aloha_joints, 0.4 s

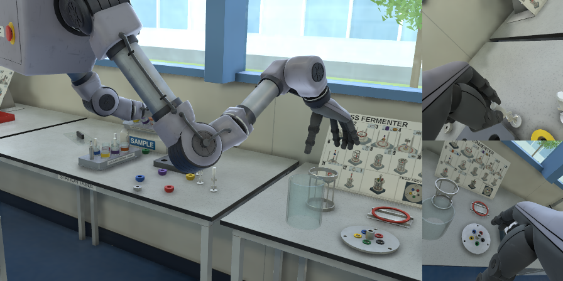R joints 18 28 105 24 -85 11, 551 -419 1104, 0 0 -100, 100 -9 0, 96, tips 15 -12 123, 26 105 124, 5 106 125, -16 106 122, -40 102 103. L joints 30 0 53 7 -42 -11, 654 255 885, 8 -1 -100, -99 13 -8, 9, tips 15 -34 125, 21 -58 126, 5 -57 125, -11 -40 66, -27 -38 60. Torso joints 609. Base. Camera -370 -1117 1425, 60 76 -27, 79 -61 3
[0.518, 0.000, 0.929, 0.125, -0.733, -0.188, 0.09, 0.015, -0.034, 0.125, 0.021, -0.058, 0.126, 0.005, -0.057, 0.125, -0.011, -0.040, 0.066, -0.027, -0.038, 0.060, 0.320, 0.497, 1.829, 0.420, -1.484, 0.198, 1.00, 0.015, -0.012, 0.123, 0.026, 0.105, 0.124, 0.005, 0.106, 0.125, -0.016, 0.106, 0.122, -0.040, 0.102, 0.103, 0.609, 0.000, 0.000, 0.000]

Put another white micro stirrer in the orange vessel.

[0.516, 0.002, 0.942, 0.134, -0.745, -0.200, 0.00, 0.016, -0.039, 0.123, 0.021, -0.052, 0.125, 0.005, -0.053, 0.125, -0.011, -0.040, 0.066, -0.027, -0.038, 0.060, 0.321, 0.497, 1.829, 0.420, -1.484, 0.198, 1.00, 0.015, -0.012, 0.123, 0.026, 0.105, 0.124, 0.005, 0.106, 0.125, -0.016, 0.106, 0.122, -0.040, 0.102, 0.103, 0.609, 0.000, 0.000, 0.000]
